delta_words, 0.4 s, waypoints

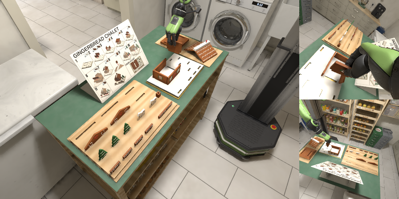R 130 622 896, 4 100 3, -63 5 -77, 3, tips 14 35 125, 23 52 125, 6 55 125, -10 44 56. Base. Camera 836, -1 78 62, 100 1 0

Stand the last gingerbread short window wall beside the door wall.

R left 2 down 67 near 1 tipnear 1 close 3t502510497i499493497m500496498r500500500 B500500500
